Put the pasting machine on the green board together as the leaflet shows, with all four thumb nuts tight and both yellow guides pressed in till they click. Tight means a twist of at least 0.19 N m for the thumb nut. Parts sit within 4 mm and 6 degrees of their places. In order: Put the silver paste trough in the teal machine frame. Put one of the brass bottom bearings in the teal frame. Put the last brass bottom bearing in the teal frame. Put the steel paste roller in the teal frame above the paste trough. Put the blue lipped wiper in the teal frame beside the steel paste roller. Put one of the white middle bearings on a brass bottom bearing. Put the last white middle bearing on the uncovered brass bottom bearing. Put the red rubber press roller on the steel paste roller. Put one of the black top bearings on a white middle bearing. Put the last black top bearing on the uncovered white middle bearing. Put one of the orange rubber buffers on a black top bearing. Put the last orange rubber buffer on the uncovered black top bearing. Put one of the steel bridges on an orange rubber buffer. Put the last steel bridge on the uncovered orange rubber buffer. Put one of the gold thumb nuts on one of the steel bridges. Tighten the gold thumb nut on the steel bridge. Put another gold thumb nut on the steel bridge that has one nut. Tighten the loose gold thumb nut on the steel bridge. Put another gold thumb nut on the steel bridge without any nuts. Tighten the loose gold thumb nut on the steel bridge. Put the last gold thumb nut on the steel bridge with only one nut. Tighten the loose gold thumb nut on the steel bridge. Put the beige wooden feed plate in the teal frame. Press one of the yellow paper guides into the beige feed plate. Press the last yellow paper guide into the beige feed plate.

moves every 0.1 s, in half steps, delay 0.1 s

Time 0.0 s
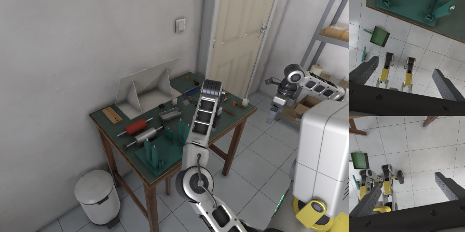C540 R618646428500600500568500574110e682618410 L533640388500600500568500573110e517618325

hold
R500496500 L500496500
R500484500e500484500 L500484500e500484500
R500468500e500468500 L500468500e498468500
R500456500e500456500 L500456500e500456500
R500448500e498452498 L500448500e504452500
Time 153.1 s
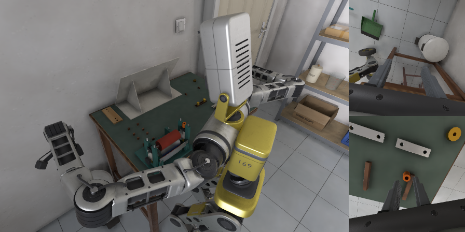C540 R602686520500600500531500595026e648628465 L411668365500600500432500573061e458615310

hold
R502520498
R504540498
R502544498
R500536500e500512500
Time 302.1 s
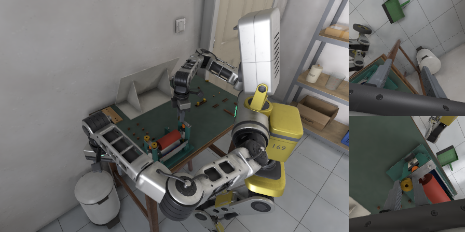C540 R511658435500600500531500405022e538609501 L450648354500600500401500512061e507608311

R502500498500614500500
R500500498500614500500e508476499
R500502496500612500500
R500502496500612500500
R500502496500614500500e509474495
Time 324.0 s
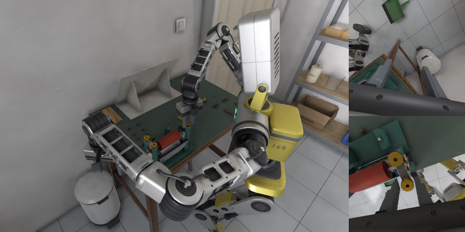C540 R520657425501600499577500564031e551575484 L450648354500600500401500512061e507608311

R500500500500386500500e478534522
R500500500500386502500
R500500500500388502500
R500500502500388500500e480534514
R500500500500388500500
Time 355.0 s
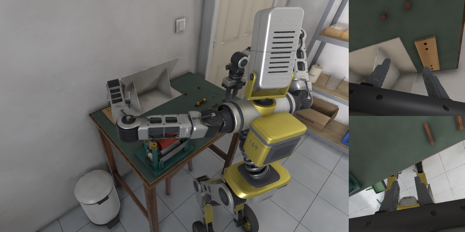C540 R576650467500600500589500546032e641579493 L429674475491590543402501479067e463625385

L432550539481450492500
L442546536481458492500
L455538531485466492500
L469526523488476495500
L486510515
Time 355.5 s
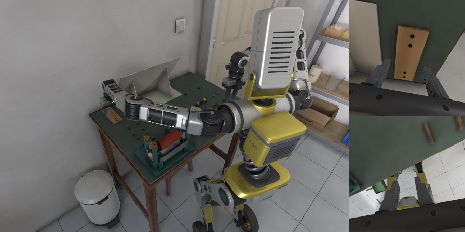C540 R576650467500600500589500546032e641579493 L411688483483596523422501437067e465625415

L497502506498498500500
hold
hold
L500516504
L500530504
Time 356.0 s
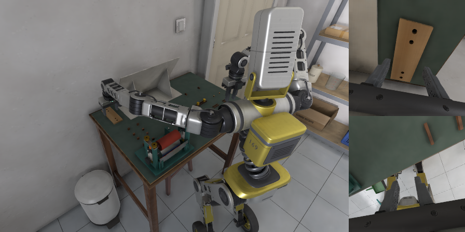C540 R576650467500600500589500546032e641579493 L409690485483597519425500433067e467627422

L500534502
L500528500
L500516500
hold
L500500500
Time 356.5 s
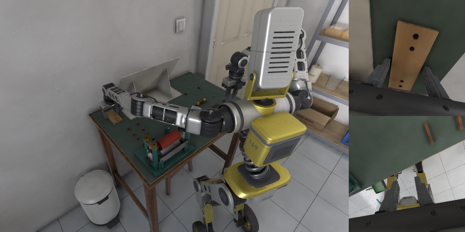C540 R576650467500600500589500546032e641579493 L409697485483597519425500433067e468630424

hold
L500500500500500500460
L500500500500500500460
L500500500500500500460
hold
L500500500500500500460
L500500500500500500490
L500500500500500500490
L500500500500500500490
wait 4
L506478497500504500500
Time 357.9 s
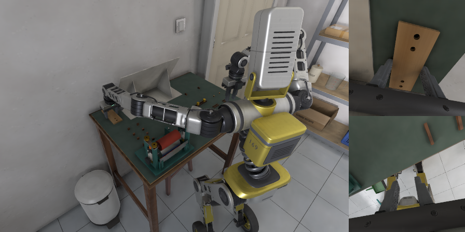C540 R576650467500600500589500546032e641579493 L409697485483597519425500433057e468630424

L517458488500510500500
L537454472500522500500
L557464456500534500500
L574468441500544500500
L587470433500550498500
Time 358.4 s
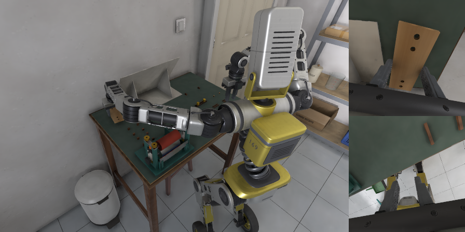C540 R576650467501600500589500546032e641579493 L419688478486596522414499449057e463624408

L592470429498554498500
L594472427498556498500
L596476428498556498500
L596476428500556498500
L594476425500556498500
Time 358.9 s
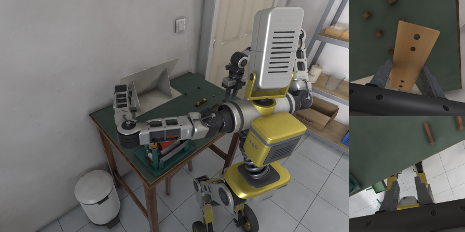C540 R576650467501600500589500546032e641579493 L441681461497597526400499492057e464626378

L594478423498556498500
L596478424498558498500e533534433
L594476425498556498500e534538439
L588480431498552498500
L579482438498548500500
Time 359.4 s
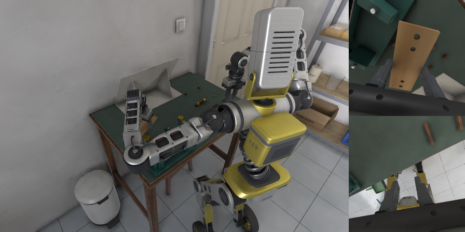C540 R576650467500600500589500546032e641579493 L469674439511596524412499547057e473635358

L568486445498540498500
L555490453498534498500
L540502466498526498500
L526510479498516498500
L513508489500508500500
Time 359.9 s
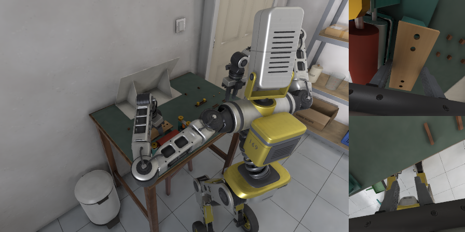C540 R576650467500600500589500546032e641579493 L484672428518597519430499571057e480640349

Le504512496
L500500500
hold
L500502500
L498506500498500498500
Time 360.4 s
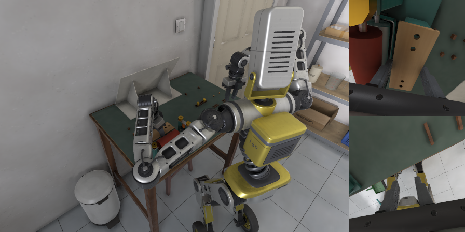C540 R576650467500600500589500546032e641579493 L485673426519597518432499573057e482641348

L496512500
L496512500
L498510500
L500508500
L500508498
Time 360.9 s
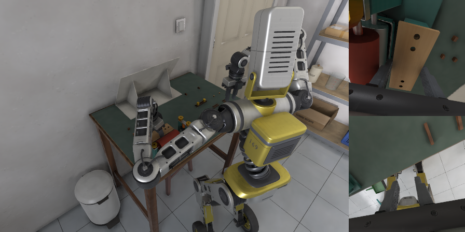C540 R576650467500600500589500546032e641579493 L485675427519597518432500573057e482641348

hold
hold
L498502500
hold
hold
L498506500
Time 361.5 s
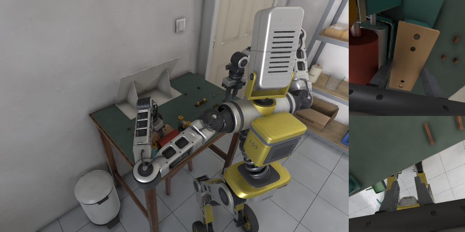C540 R576650467500600500589500546032e641579493 L485676427520596517432501573057e482641347

L498510498
L500508498
hold
L500506498
hold
L500506498498500500514
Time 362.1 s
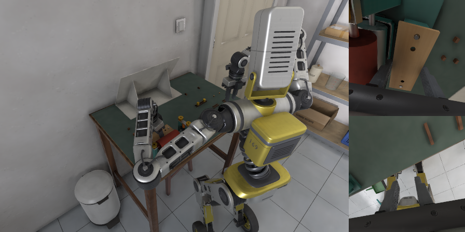C540 R576650467500600500589500546032e641579493 L485677427519596518432500573057e482641347

L500506498498500500509
hold
hold
hold
hold
R488512517500482500500 L498478504
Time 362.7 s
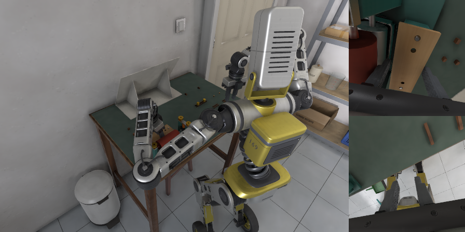C540 R576650467500600500589500546032e641579493 L485678426520597517432501573066e482641347

R476526534500462500500 L495460512500500502500
R464540555500444500500 L486462539498500504500
R455548568500428500500 L477472564493500505500
R448554575500420500500e464560532 L469484583491500509500
R448556577500418500500e463558526 L464490595491500509500
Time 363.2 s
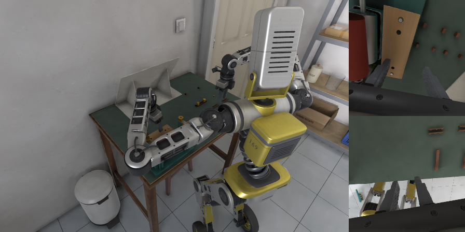C540 R569658478501600500564500577032e635589500 L482671434517597515432501573066e474635356

R448554577500416502500e463560524 L461494601493500509500
R448554579502416502500e462560520 L461496603493500511500
R448556579502416502500e458560514 L463498601493498511500
R446556577500416500500e455558507 L461498601493498511500
R448554575500418500500e452554501 L462500597493500511500
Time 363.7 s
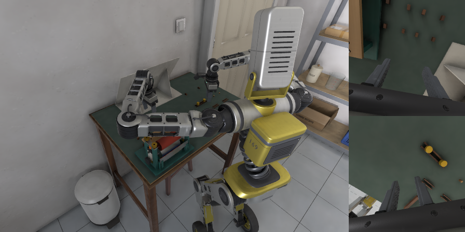C540 R554673499500600500492500600032e625606506 L472669461508599506432501573066e463622385

R450550571502424502500 L464500591493500509500
R460538556502440502500 L472500572493500507500
R472524537502458502500 L481498548
R486512519502478502500 L490498523500500504500e506490523
Le503490508
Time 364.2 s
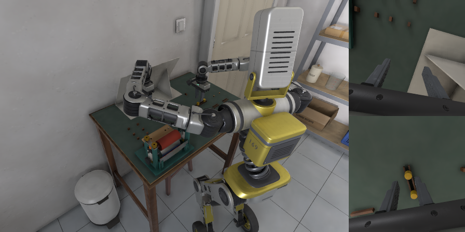C540 R543685515501600500435501576032e613618505 L464668482501600500432501573066e464616410

hold
hold
hold
hold
R498500502
hold
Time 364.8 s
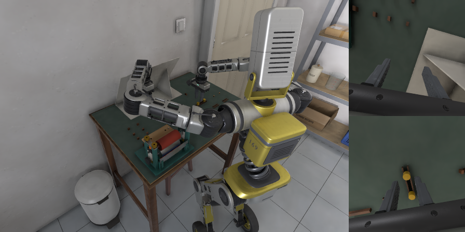C540 R542685516500600500434500575032e613619505 L463668483500600500432500573066e465615411

R498500500
hold
hold
R500514500
R500528498500498500500
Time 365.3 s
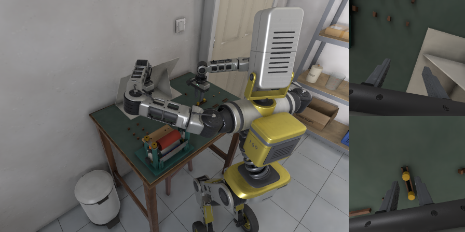C540 R542685516500600500434500575032e613619505 L463668482500600500432500573066e465615410

R502534498
R502530498
R500526500
R500522500
R500514500
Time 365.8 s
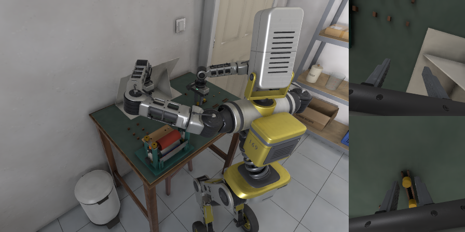C540 R542694515500600500433500575032e612623505 L463668482500600500432500573066e465615410

hold
hold
hold
R500500500500500500468
hold
hold
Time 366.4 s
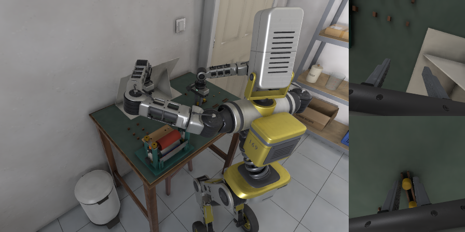C540 R542695515500600500433500575027e612624505 L463668482500600500432500573066e465615410

hold
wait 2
R500472500e502476498
R500442500
R500410500
R500392500 L500500500
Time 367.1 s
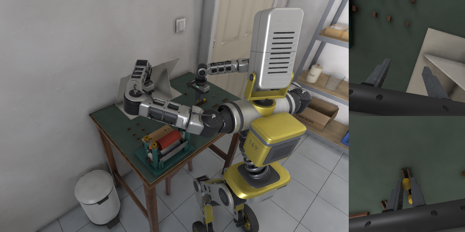C540 R542689515500600500433500575016e613620505 L463668482500600500432500573066e465615410

R500382500e503442490
R500386500e499442486
R498410500e495458487
R498440500e495472489
R500470500
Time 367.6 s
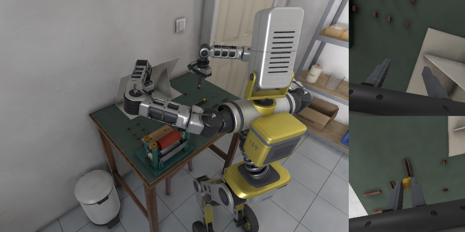C540 R542659515500600500433500575016e613606503 L463668482500600500432500573066e465615410

hold
hold
hold
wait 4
B500500502
B500500509
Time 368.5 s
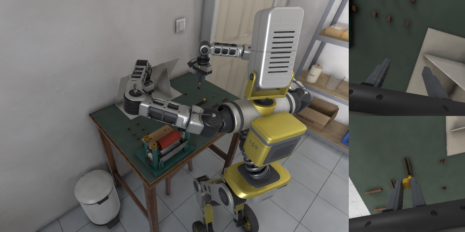C540 R542656515500600500433500575016e613604502 L463668482500600500431500573066e465615410

B500500519
R500500500 B500500529
R498500500 L498500498 B500500539
B500500548
B500500555
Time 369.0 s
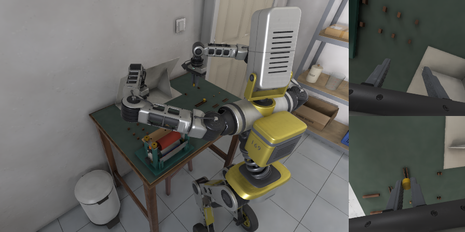C540 R533656511500600500427500569016e605605503 L457668471500600500426500567066e465615400

L500500498 B500500562
L500500498 B500500568
B500500573
R498500498 B500500577
B500500579
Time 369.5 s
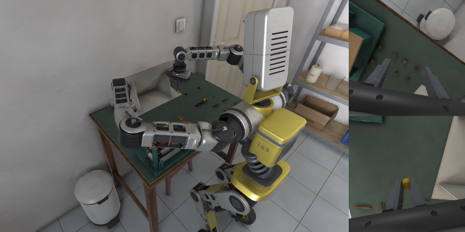C540 R507656491500600500412500547016e581605503 L444668432500600500411500545066e470615369

B500500580
B500500580
B500500580
B500500577
B500500573
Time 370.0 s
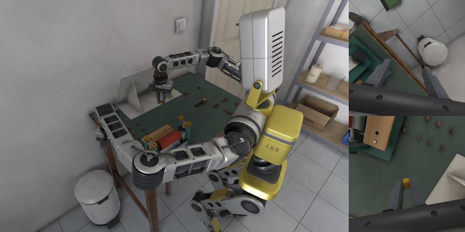C540 R485656461500600500402500518016e552605495 L443668386500600500401500516066e486615333

L500500500 B500500567
B500500561
R500500502 B500500554
B500500547
L500500502 B500500538
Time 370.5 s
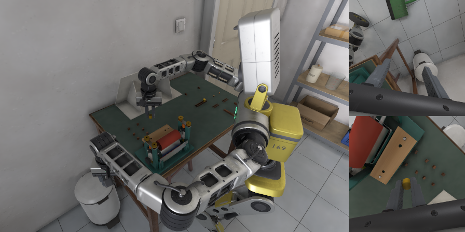C540 R475656434500600500400500495016e531605482 L451668352500600500400500492066e507615309

R502500502 B500500528
B500500518
L500500502 B500500508
R500500502 L498500504
hold
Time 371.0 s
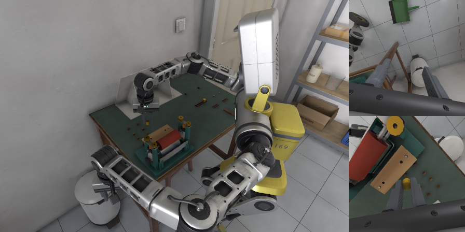C540 R473656425500600500401500487016e524605476 L456668341500600500401500485066e516615302

L500500500
hold
hold
hold
R503510494500522500500
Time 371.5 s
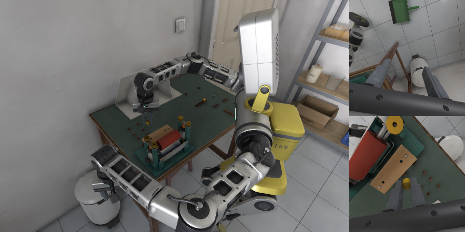C540 R473656426500600500401500487016e524605476 L455669342500600500401500485066e516615302

R505522488500548500500
R508532483500568500500
R510538481500578500500e497502492
R510540479500582500500e497500488
R510538481500580500500e497504490
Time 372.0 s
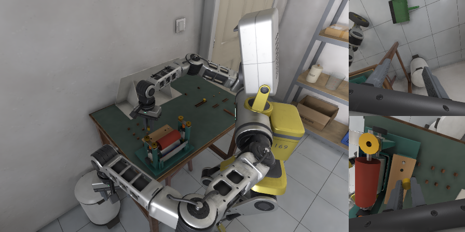C540 R475664422500600500408500540016e524606475 L455668342500600500401500485066e516615302

R508538485500560500500
R505536490500536500500
R502522496498516500500
R500508500
R500500500500500500500
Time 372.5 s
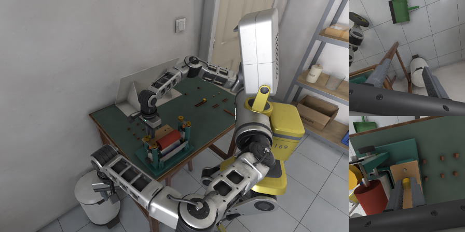C540 R476672419500600500431500572016e523608473 L455669342500600500401500485066e516615302

hold
R500500500
R500506500
R500512500
R500514500
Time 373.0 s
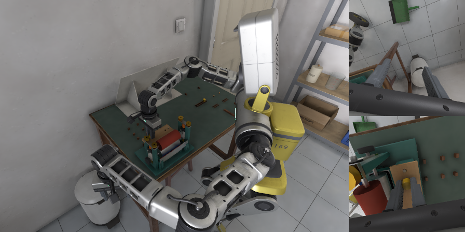C540 R476672419500600500431500572016e523608473 L455668342500600500401500485066e516615302

R500510500
R500506500
R500502500502502500500
hold
R500500500500500500500
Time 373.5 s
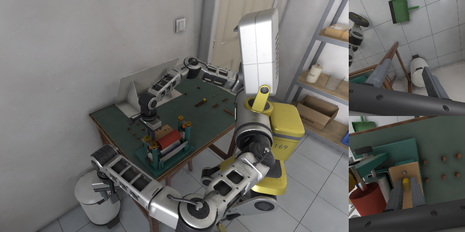C540 R476675419500600501431500573016e522610473 L455669342500600500401500485066e516615302

hold
R500504500
R500506500
R500508500
R500510500
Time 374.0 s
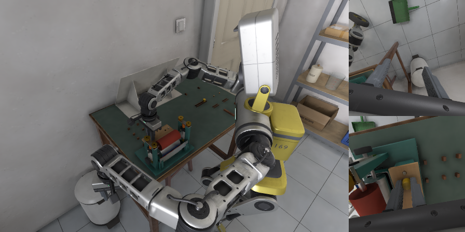C540 R476675419500600500431500572016e522610473 L455668342500600500401500485066e516615302

hold
hold
R500504500
R500500500
R500498500
R500494500
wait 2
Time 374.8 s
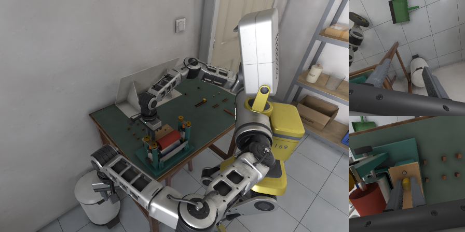C540 R476675419500600500431500572016e522610473 L455669342500600500401500485066e516615302

hold
R500502500
R500506500
R500506500
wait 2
R500502500500500500515
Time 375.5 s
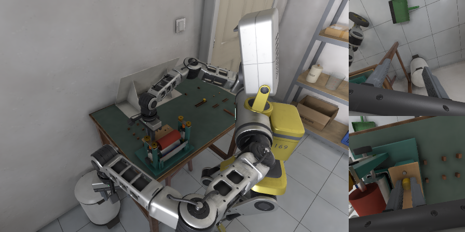C540 R476675419500600500431500572016e522610474 L455668342500600500401500485066e516615302

R500502500500500500510
hold
hold
hold
hold
R505482507
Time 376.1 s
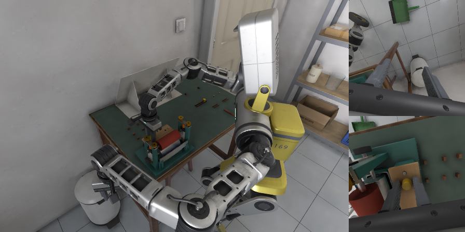C540 R476676419500600500431500572026e522610474 L455669342500600500401500485066e516615302

R514464520e512470521
R530464543
R544476563500500500506
R554480578500502500500
R562478585e551476592
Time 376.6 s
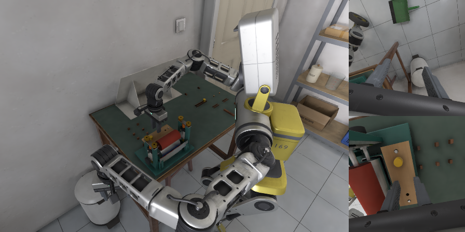C540 R484669430500600500431500573032e526604484 L455669342500600500401500485066e516615302

R567478591e561480595
R570478598e571484594
R570478600e579490591
R572480600e586500585
R572480600500502498500e594508580
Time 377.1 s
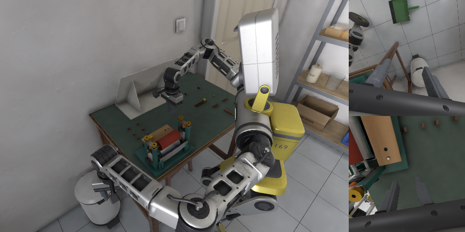C540 R502663455499600500432499573032e544600509 L455668342500600500401500485066e516615302

R572480600e601514573
R570478600e606522565
R570480600e609530558
R572482602
R572486602502502498500
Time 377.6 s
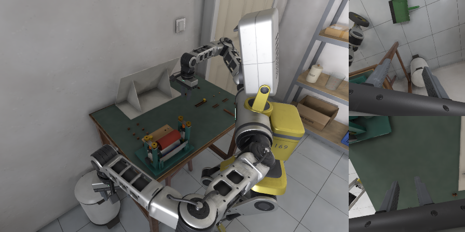C540 R521657482499600500432500574032e572605529 L455668342500600500401500485066e516615302

R572494602
R572502602
R572514600
R570526598
R565548591
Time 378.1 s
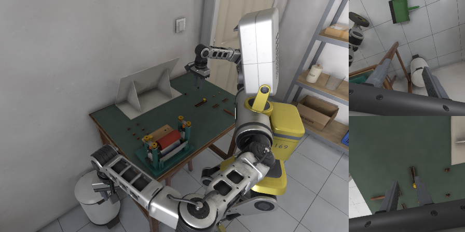C540 R540658509499600500433499574032e601622535 L455669342500600500401500485066e516615302

R556570580500502498500e577570478
R544590563e565560475
R530600543
R518586524
R509562511
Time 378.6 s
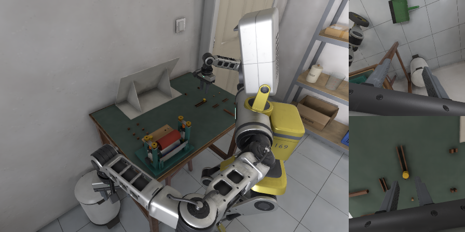C540 R551679525500600499434500575032e621638530 L455668342500600500401500485066e516615302

R502532502502500500500
hold
hold
hold
hold
R506514499
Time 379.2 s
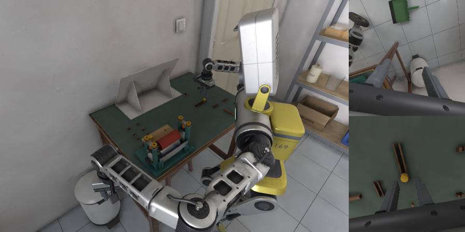C540 R552685526500600500434500575032e624639529 L455669342500600500401500485066e516615302

R510528497
R508532497e513512493
R504530498
R502528500
R500524500
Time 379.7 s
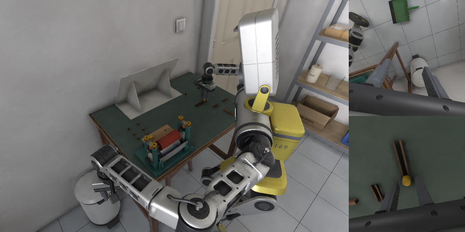C540 R554692525500600500434500575032e626641528 L455669342500600500401500485066e516615302

R500514500
hold
hold
R500500500
hold
R500500500500500500468
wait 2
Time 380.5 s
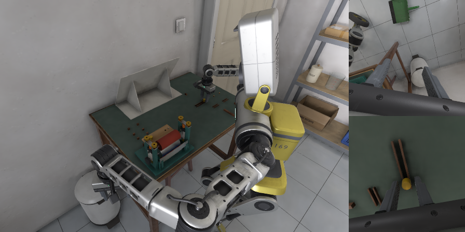C540 R553695526500600500434500575026e626640528 L455668342500600500401500485066e516615302

hold
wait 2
R491488487
R479474470
R467472450
R455476433500498500500
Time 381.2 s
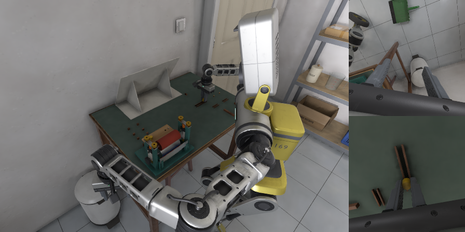C540 R551692523500600500434500575016e623639529 L455668342500600500401500485066e516615302

R444478418
R437476409
R435476405
R436476403
R434476403
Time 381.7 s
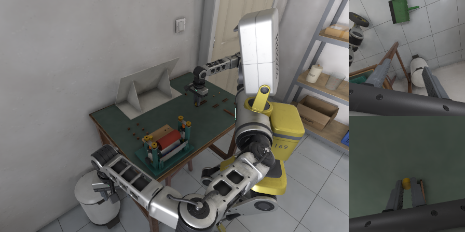C540 R537686501500600501433499574016e599624536 L455668342500600500401500485066e516615302

R432474402498498502500
R434474403e377446461
R434474403
R432474402
R432476402
